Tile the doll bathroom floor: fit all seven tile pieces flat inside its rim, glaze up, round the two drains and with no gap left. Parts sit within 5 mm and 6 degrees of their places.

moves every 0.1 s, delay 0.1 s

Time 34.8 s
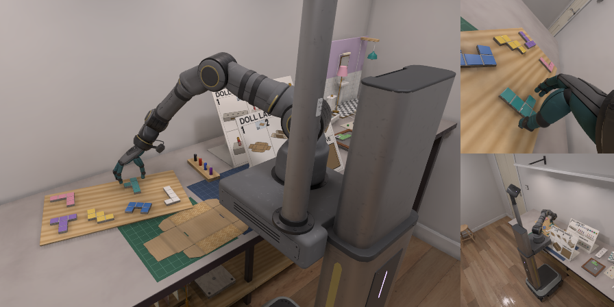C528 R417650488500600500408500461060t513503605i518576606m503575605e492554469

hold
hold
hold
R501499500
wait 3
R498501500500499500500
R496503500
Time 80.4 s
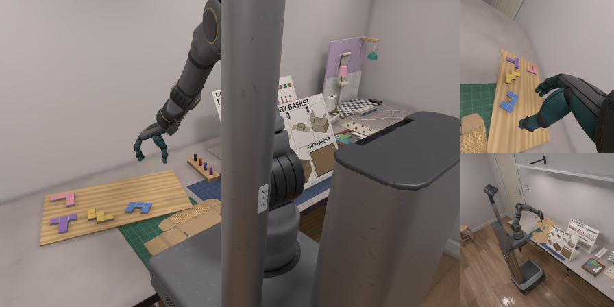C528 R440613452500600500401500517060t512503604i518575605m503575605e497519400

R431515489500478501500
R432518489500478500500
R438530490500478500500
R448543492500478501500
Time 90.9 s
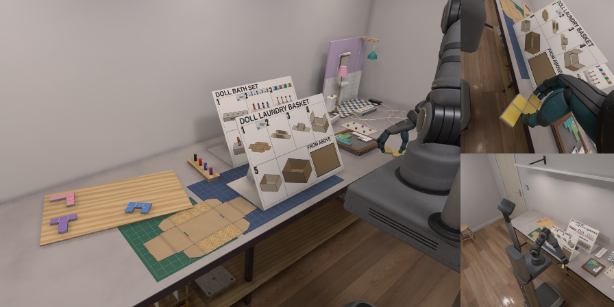C528 R645629510500600500403500525042t513510605i518565605m504566605e648518472

B491448500
B492453500
B493459500
B494464500
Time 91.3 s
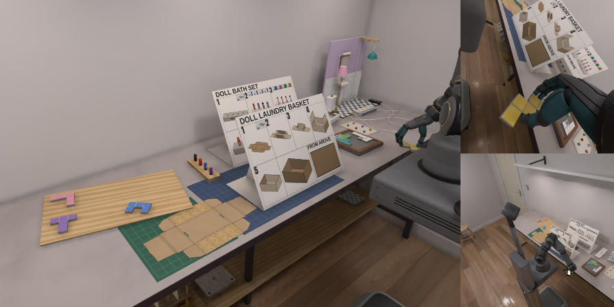C528 R665629521500600500403500525042t513510605i518565605m504566605e667518482

B495470500
B496476500
B497483500
B498490500
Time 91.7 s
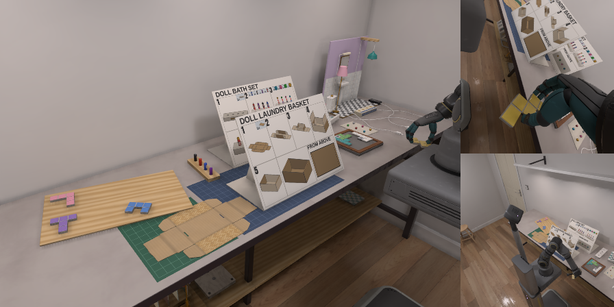C528 R675629528500600500403500525042t513510605i518565605m504566605e676518488

B499496500
hold
hold
R492501509500503500500
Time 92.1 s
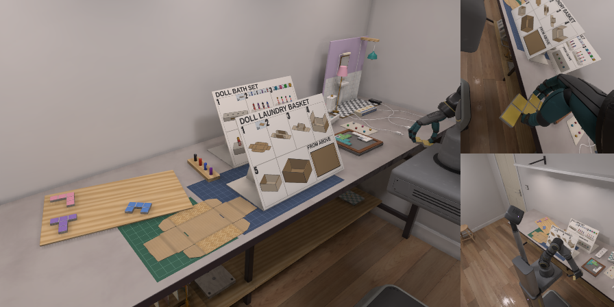C528 R677629528500600500403500525042t513510605i518565605m504566605e677518488

R485502519500507500500
R475504530500511500500
R469505538501514500500
R464506546501516500500
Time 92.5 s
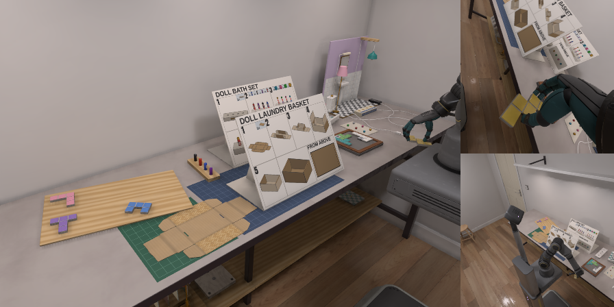C528 R671630535500600500406500533042t513510605i518565605m504566605e675519491

R461506552501518500500
R458506556501520500500
R456506557501520501500
R454507556502520501500
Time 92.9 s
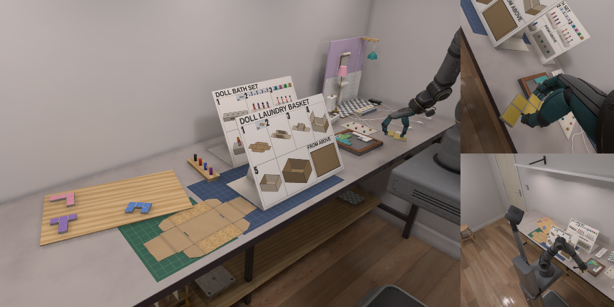C528 R656632554500600501416500554042t513510605i518565605m503566605e670523498

R454508555502520501500
R455515553502520500500
R459522549501519500500
R471528535501514500500
